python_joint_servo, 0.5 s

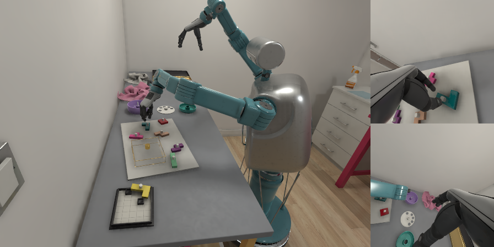R joints 151 -2 -74 54 85 -107 56, 543 15 407, 0 0 -100, 100 0 0, 96, tips 15 -12 123, 21 106 124, 4 106 125. L joints 123 20 -110 68 79 -105 126, 659 247 69, 0 0 -100, -11 -99 0, 10, tips 15 -29 125, 15 -65 125, 6 -43 74. Torso joints 130. Camera 127 1035 584, 32 -81 -50, -91 -41 7
right.servo_j([2.631, -0.031, -1.285, 0.937, 1.484, -1.860, 0.970])
right.gripper.move(0.096)
right.move_thumb(0.015, -0.012, 0.123)
right.move_index(0.021, 0.106, 0.124)
right.move_middle(0.004, 0.106, 0.125)
left.servo_j([2.142, 0.347, -1.912, 1.179, 1.378, -1.839, 2.197])
left.gripper.move(0.010)
left.move_thumb(0.015, -0.029, 0.125)
left.move_index(0.015, -0.065, 0.125)
left.move_middle(0.006, -0.043, 0.074)
torso.move(0.130)

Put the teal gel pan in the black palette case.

left.servo_j([2.086, 0.352, -1.916, 1.197, 1.346, -1.802, 2.235])
left.gripper.move(0.011)
